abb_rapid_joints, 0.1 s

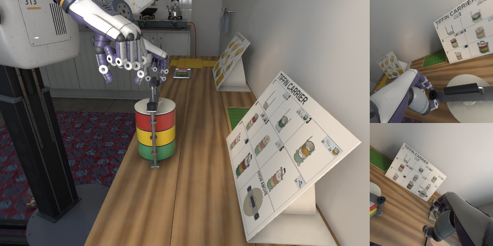R joints 96 57 -83 107 -104 70 -144, 579 -221 332, 0 0 -100, 96 30 0, 25, tips 15 19 124, 15 75 125, 6 44 74, -10 40 66, -21 39 60. L joints 105 17 -109 113 76 -100 144, 477 70 225, 0 0 -100, -65 -76 0, 11, tips 15 -27 125, 15 -62 126, 7 -45 63, -10 -43 56, -22 -42 50. Torso joints 739. Base. Camera 867 -586 473, -35 81 -47, 91 41 1
T_ROB_R: MoveAbsJ [96.4,56.7,-82.9,107.0,-103.9,70.2,-144.3], vmax, fine, tool0;
T_ROB_R: g_MoveTo 25.2;
T_ROB_R: Set_thumb [14.6,18.8,124.2];
T_ROB_R: Set_index [15.3,74.5,124.9];
T_ROB_R: Set_middle [6.1,43.5,74.1];
T_ROB_R: Set_ring [-9.9,40.2,65.9];
T_ROB_R: Set_little [-21.4,39.0,59.6];
T_ROB_L: MoveAbsJ [105.5,16.9,-109.3,113.1,76.2,-100.5,143.6], vmax, fine, tool0;
T_ROB_L: g_MoveTo 11.3;
T_ROB_L: Set_thumb [15.3,-27.1,124.6];
T_ROB_L: Set_index [15.2,-62.1,125.6];
T_ROB_L: Set_middle [7.0,-44.7,63.2];
T_ROB_L: Set_ring [-10.4,-42.9,55.7];
T_ROB_L: Set_little [-22.1,-42.0,50.5];
Set_torso [739.5];
Set_base [0.0,0.0,0.0];

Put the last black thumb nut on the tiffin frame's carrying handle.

T_ROB_R: g_MoveTo 25.0;
T_ROB_R: Set_thumb [14.4,18.9,124.2];
T_ROB_R: Set_index [16.1,75.0,124.9];
T_ROB_R: Set_middle [6.5,43.7,74.1];
T_ROB_R: Set_ring [-9.9,40.4,65.4];
T_ROB_R: Set_little [-20.7,38.8,59.7];
T_ROB_L: MoveAbsJ [105.3,16.9,-109.5,113.1,76.0,-100.4,143.7], vmax, fine, tool0;
T_ROB_L: g_MoveTo 0.0;
T_ROB_L: Set_thumb [16.1,-40.5,120.8];
T_ROB_L: Set_index [16.8,-49.0,121.6];
T_ROB_L: Set_ring [-10.6,-43.2,55.6];
T_ROB_L: Set_little [-21.7,-42.0,50.4];
